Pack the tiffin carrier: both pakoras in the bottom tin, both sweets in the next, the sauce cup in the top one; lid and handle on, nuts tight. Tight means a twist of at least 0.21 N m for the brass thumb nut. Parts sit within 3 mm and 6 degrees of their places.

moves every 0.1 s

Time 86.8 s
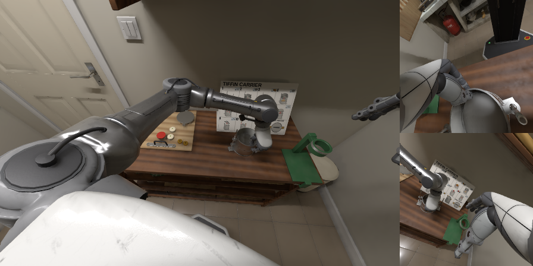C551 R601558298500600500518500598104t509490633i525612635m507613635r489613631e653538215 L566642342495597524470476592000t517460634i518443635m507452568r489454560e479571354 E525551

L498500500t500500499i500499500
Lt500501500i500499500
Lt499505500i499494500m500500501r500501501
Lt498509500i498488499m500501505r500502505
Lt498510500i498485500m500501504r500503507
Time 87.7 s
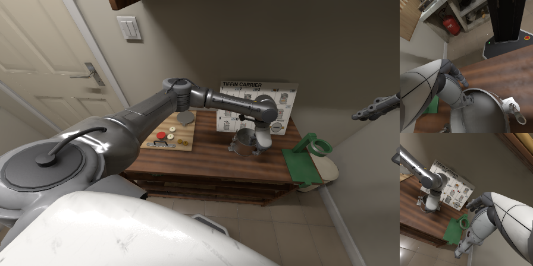C551 R601558298500600500518500598104t509490633i525612635m507613635r489613631e653538215 L566642342495597524470476592015t515471635i517427635m507453576r489457570e479571354 E525551

Lm500500502
Lm500500502r500500501
Lm500500502
L499493499m500500502
L499485499
L498476500
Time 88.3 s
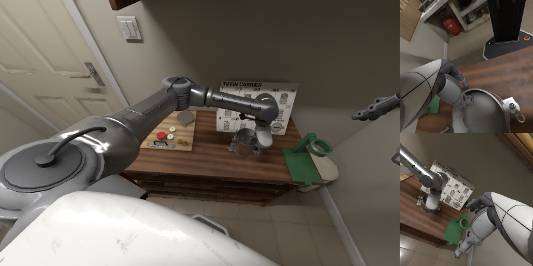C551 R601558298500600500518500598104t509490633i525612635m507613635r489613631e653538215 L566639342496597524470476592014t515470635i517427636m507453580r489457571e478570354 E525551

L496469501
L487462503499498501500
L475457508498496501500
L462458512496496502500e465475512
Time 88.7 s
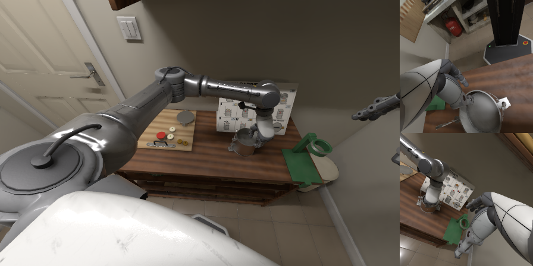C551 R601558298500600500518500598104t509490633i525612635m507613635r489613631e652538215 L561624344495597523468477592014t515470635i517427636m507453580r489457571e472562358 E525551

L453463515495495502500
L447479517495494502500
L444497518495493503500
L441511519494493503500
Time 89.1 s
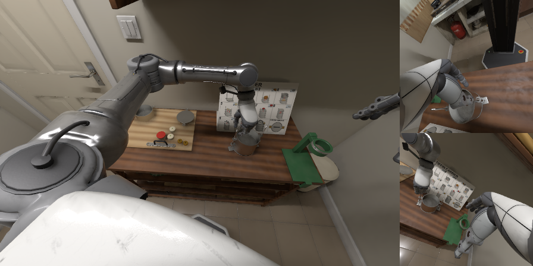C551 R601557298500600500518500598104t509490633i525612635m507613635r489613631e653538215 L541615350491598516461482590014t515470635i517427635m507453580r489457571e452556361 E525551

L440515519494494503500e448505496
L440516519495494502500e451501494
L440515519495493502500
L440516519494493502500
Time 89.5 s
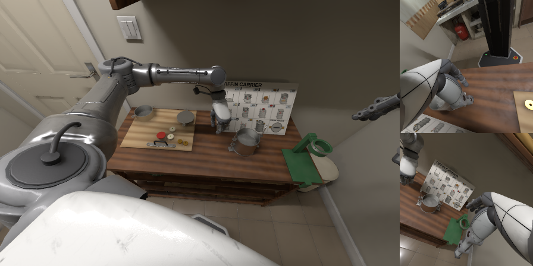C551 R601558298500600500518500598104t509490633i525612635m507613635r489613631e653538215 L516622358488599507453487587014t515470635i517427635m507453580r489457571e429557358 E525551

L440515520494494502500
L441516519495494502500
L442515519495494502500e467498487
L441515519495494502500
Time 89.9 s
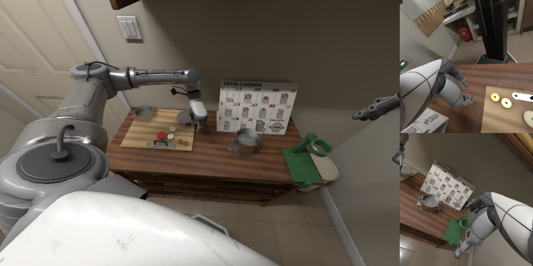C551 R601558298500600500518500598104t509490633i525612635m507613635r489613631e653538215 L494628365486599499446493584014t515470635i517427636m507453580r489457571e412558352 E525551

L441515519495494502500
L444514518495494502500
L449513517496494501500
L460510512497496501500
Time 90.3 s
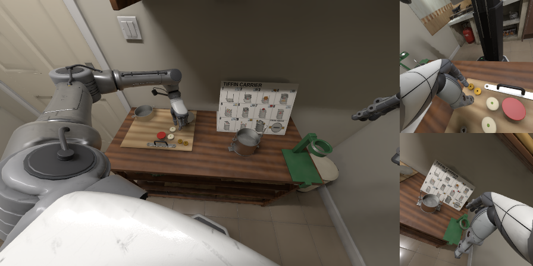C551 R601558298500600500518500598104t509490633i525612635m507613635r489613631e653538215 L470634373485598490438498579014t515470635i517427635m507453580r489457571e401559346 E525551

L473507508498498501500e496499498
L485503504499499501500e500499500
L495500501
hold
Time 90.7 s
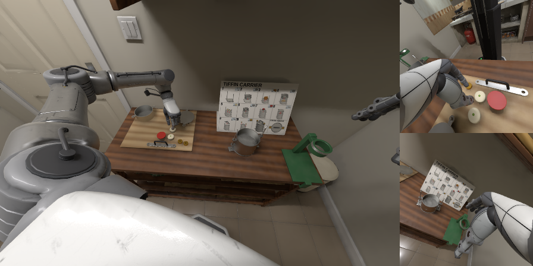C551 R601558298500600500518500598104t509490633i525612635m507613635r489613631e653538215 L460637376485598487436500577014t515470635i517427635m507453580r489457571e399558345 E525551

hold
hold
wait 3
L501499499
hold
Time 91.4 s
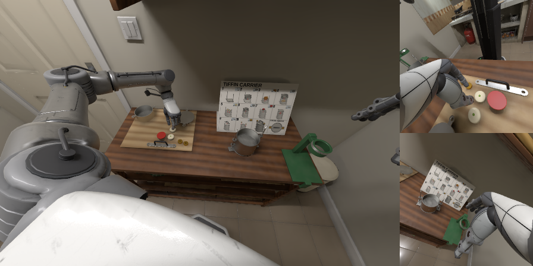C551 R601558298500600500518500598104t509490633i525612635m507613635r489613631e653538215 L460637376484598487436500577014t515470635i517427635m507453580r489457571e399558345 E525551

hold
L499501498i499501500
L497507495t499504500i499498500
L495514492t499507500i500494500
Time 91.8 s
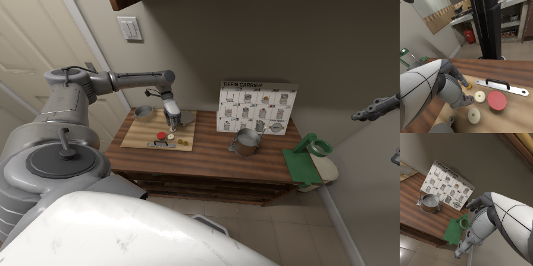C551 R601558298500600500518500598104t509490633i525612635m507613635r489613631e653538215 L460638375484598487436500577015t515471635i516427636m507453580r489457571e399559345 E525551

L493522490500499500500t498510499i500491500
L493527490t498510499i500490500
L495527493
L497524496
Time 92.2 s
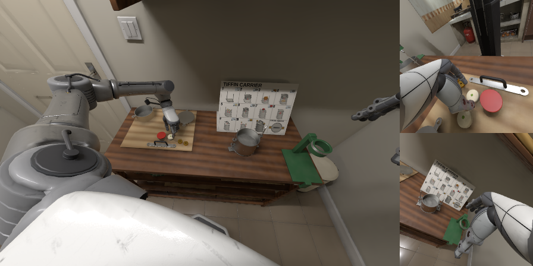C551 R601558298500600500518500598104t509490633i525612635m507613635r489613631e653538215 L457649372484598486435500576032t513482634i516416636m507453580r489457571e398564343 E525551

L499520498500500500500
L500516498
L500508499
L500502499
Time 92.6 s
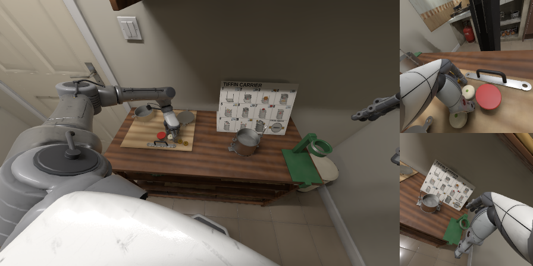C551 R601558298500600500518500598104t509490633i525612635m507613635r489613631e653538215 L457656372484598486435500576033t513484634i516415636m507453580r489457571e400568343 E525551

hold
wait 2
Lt501496500i500504500
Lt501492500i500507500
Lt502490501i500510500
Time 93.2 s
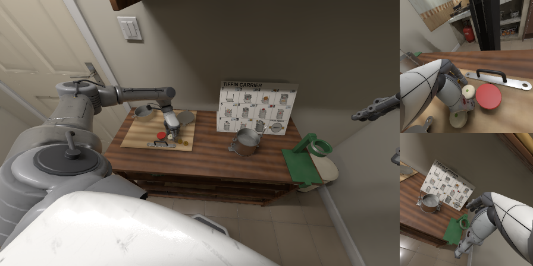C551 R601558298500600500518500598104t509490633i525612635m507613635r489613631e653538215 L457656372484598486435500576026t514478634i516420636m507453580r489457571e400568343 E525551

Lt499500500i500502500
Lt500496499i501506499m500500499r500500499
Lt500491498i501511498m500500496r500500497
Lt501487498i501513498
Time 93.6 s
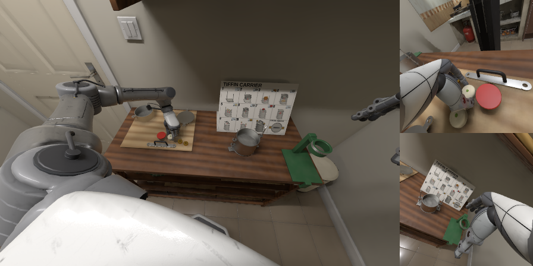C551 R601558298500600500518500598104t509490633i525612635m507613635r489613631e653538215 L457656372484598486435500576020t514475634i517426635m507453577r489457570e400568343 E525551

Lt501489498i501511498m500500497r500500497
Lt501488498m500500497r500500497
Lt500489498m500500497r500500497
L500496499t500489498i501511497m500500497r500500497e502495503
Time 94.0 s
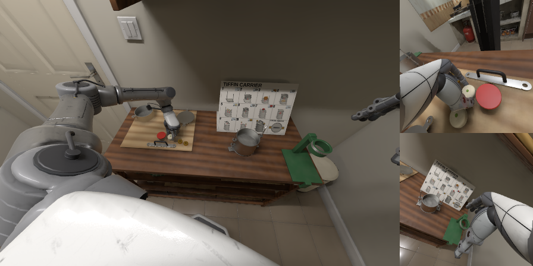C551 R601558298500600500518500598104t509490633i525612635m507613635r489613631e653538215 L457656372484598486435500576019t514475634i517426635m507453573r489457566e400568343 E525551

L500490499t500489498m500500497r500499497e501492503
L507483498500501500500t500489498m500500497r500499497
L517479496500503500500t500488498m500500497r500499497
L531477493500505500500t500488498m500499497
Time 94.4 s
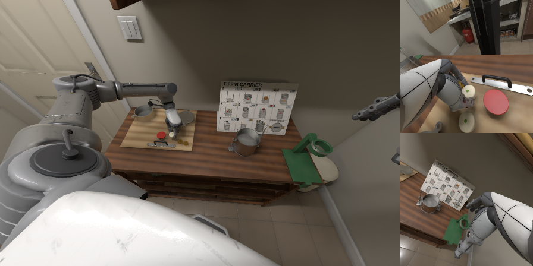C551 R601558298500600500518500598104t509490633i525612635m507613635r489613631e654538215 L462649371484598487438500578019t514475634i516426635m507453570r489456562e400564345 E525551

L543475492500506500500t500488498r500499498
L551474491500507500500t500488498
L554473490500508500500t500488497m500499499r500498499
L554473490500508500500t500488497e539498518
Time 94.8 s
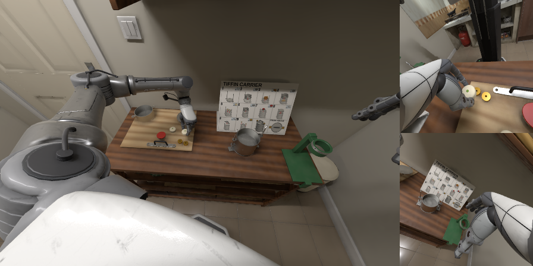C551 R601558298500600500518500598104t509490633i525612635m507613635r489613631e653538215 L483638368482598489447500584020t514475634i516426635m507451568r489454560e410564350 E525551

L554473490500508500500t500488497e543495518
L553473490500508500500t500489498e545497516
L553473490500508500500t500489498e547497514
L554473490500508499500t500489498e551494513
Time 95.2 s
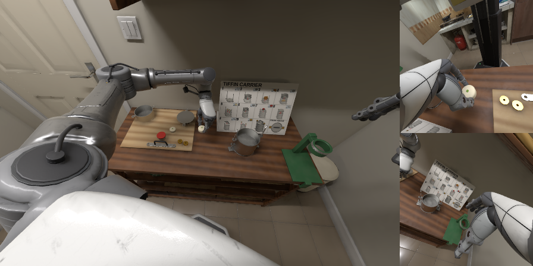C551 R601558298500600500518500598104t509490633i525612635m507613635r489613631e653538215 L506627364481598491457499590020t514475634i516426635m507451568r489453560e428562357 E525551

L554473490500508499500t500488498
L553473490500508500500t500488498
L553473490500508500500t500488498
L554475489500509500500t500488497
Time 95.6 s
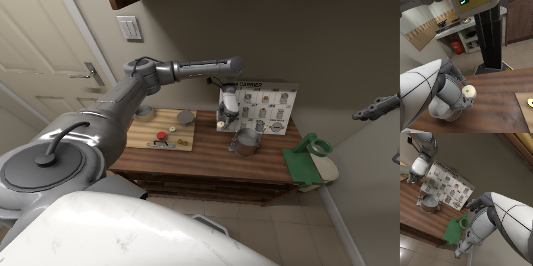C551 R601558298500600500518500598104t509490633i525612635m507613635r489613631e653538215 L526617361480598493467500594020t514475634i516426635m507451568r489453560e451558360 E525551

L555480489500509500500t500488497e565490496
L556489489500508499500t500488497
L554501490501508499500t500488498
L543515492501507499500t500489498
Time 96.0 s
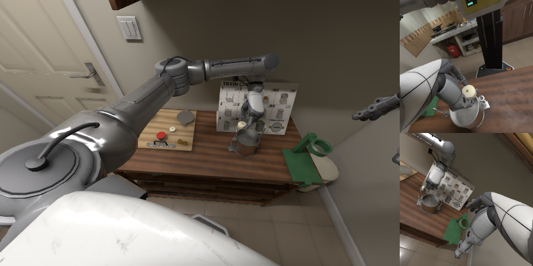C551 R601558298500600500518500598104t509490633i525612635m507613635r489613631e653538215 L552613356479598495481500598020t514475634i516426635m507451568r489453560e477557357 E525551

L525529495501504499500t500489498
L509533498501502499500t500488497
L500527500t500488497e510512494
L498515500t499488497
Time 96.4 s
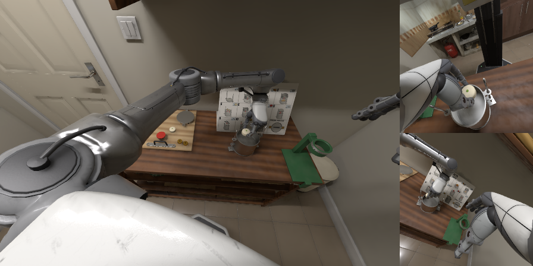C551 R600558298500600500518500598104t509490633i525612635m507613635r489613631e653538215 L557625355479598496483500599020t514475634i516426635m507451568r489453560e487563352 E525551

L498506499t499489498
L499501499t499489498
Lt499488498
Lt499488497
Lt499488497
Lt499488497
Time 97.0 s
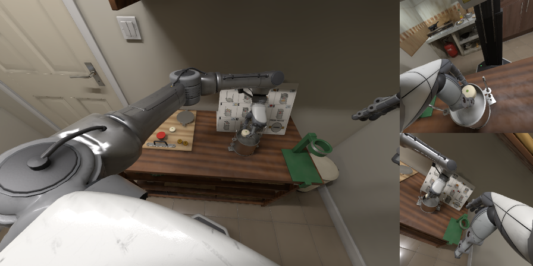C551 R601558298500600500518500598104t509490633i525612635m507613635r489613631e653538215 L557626356479598497483500599020t514475634i516426635m507451568r489453560e487563352 E525551

Lt499488498
Lt499488498
Lt499488498
Lt499488497i502510498
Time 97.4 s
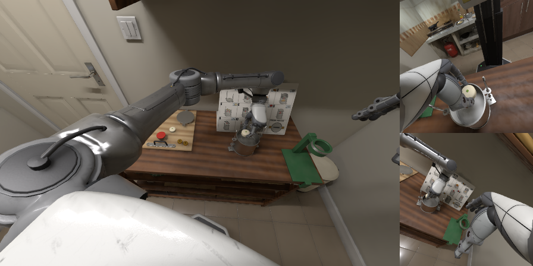C551 R601558298500600500518500598104t509490633i525612635m507613635r489613631e653538215 L557626356479598497483500599020t514475634i516426635m507451568r489453560e487563353 E525551

L497499500t499488497
Lt499488497
L497499499t498489498
Lt499489498
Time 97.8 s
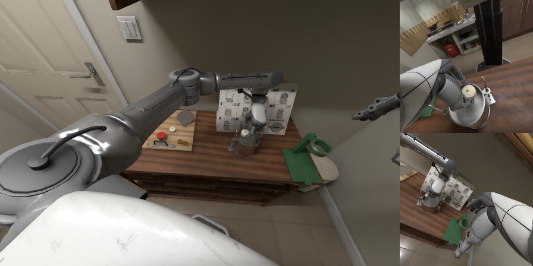C551 R601558298500600500518500598104t509490633i525612635m507613635r489613631e653538215 L557626356479598497483500599020t514474634i517426635m507451568r489453560e487563353 E525551

Lt499489498
L499500499t499489498
L499507499t499489497
L499515500t499489497
L498521500500499500500t499489497
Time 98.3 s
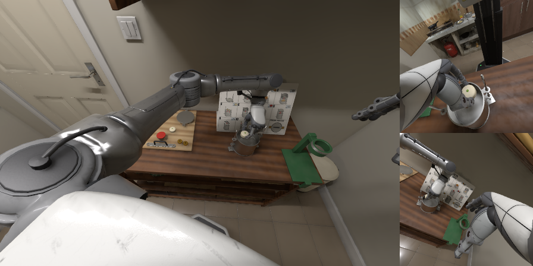C551 R601558298500600500518500598104t509490633i525612635m507613635r489613631e653538215 L557630356479598497483500599020t515474634i517426635m507451568r489453560e488565352 E525551

L498524499t499489498
L498525499500500500500t499489498
L499524499t499489498
L499519499t499489498
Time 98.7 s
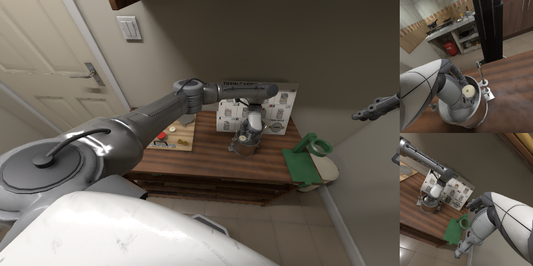C551 R601558298500600500518500598104t509490633i525612635m507613635r489613631e653538215 L557640356479598496482500598020t514474634i517426635m507451568r489453560e490571349 E525551

L498514499t499489498
L498506499t499489498
Lt499489498
L499499499t499489498
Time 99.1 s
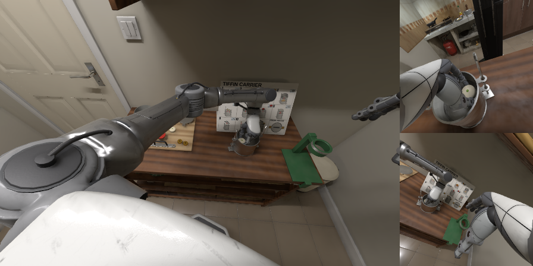C551 R601558298500600500518500598104t509490633i525612635m507613635r489613631e653538215 L557644356479598496483500598020t514474634i517426635m507451568r489453560e490574348 E525551

Lt499489498
Lt499492498i501508498
Lt500497500i500503500
Lt500501500i500499500
hold
Lt500501500i500499500
Lt500501500i500499500
Lt499503500i500497500
Lt499504500i500496500
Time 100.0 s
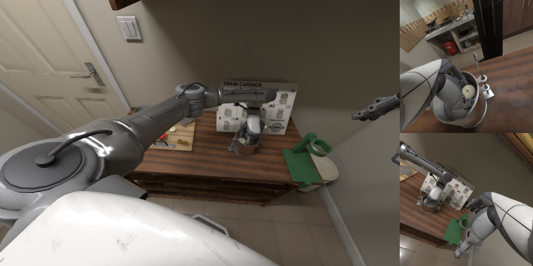C551 R601558298500600500518500598104t509490633i525612635m507613635r489613631e653538215 L557644356479598496483500598025t514478634i517422636m507451568r489453560e490574348 E525551

Lm500501502r500501502
Lt500501500m500502507r500501505
Li499499500m500502508r500501506
Lm500501508r500501506
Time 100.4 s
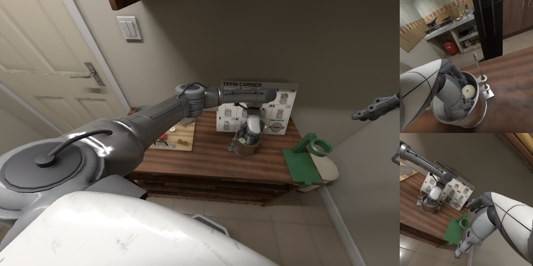C551 R601558298500600500518500598104t509490633i525612635m507613635r489613631e653538215 L557644356479598496483500598027t514480634i517420636m507453575r489455566e490574348 E525551

Lm500500506r500501505
Lr500502504
L498497499r500501503
L498490499
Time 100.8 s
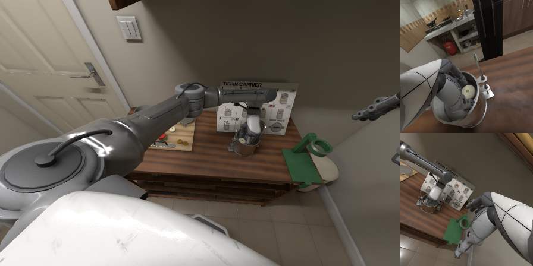C551 R601558298500600500518500598104t509490633i525612635m507613635r489613631e653538215 L557644356479598496483500598027t514480634i516419636m507453579r489457571e490573349 E525551

L499482500m500500501e501489503
L499475500e501483505
L498469500e496483505
L493461501e491481508
